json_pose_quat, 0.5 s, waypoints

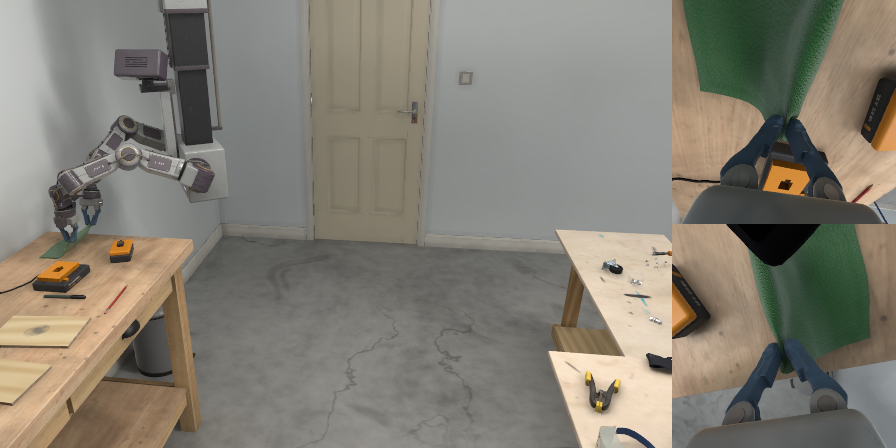R 445 67 244, 19 31 -93, 86 -51 1, 3. L 516 188 240, 1 -1 -100, -86 50 -1, 4. Base. Camera 345 2239 1080, -36 -84 -40, -92 39 -1
{"right": {"position": [0.445, 0.067, 0.244], "rotation": [0.089, -0.853, -0.489, -0.160], "gripper": 0.003}, "left": {"position": [0.516, 0.188, 0.240], "rotation": [0.003, -0.498, 0.867, -0.005], "gripper": 0.004}, "base": [0.000, 0.000, 0.000]}

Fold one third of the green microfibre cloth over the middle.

{"right": {"position": [0.375, 0.085, 0.249], "rotation": [0.089, -0.850, -0.495, -0.155], "gripper": 0.000}, "left": {"position": [0.446, 0.207, 0.248], "rotation": [-0.001, -0.500, 0.866, -0.003], "gripper": 0.003}}
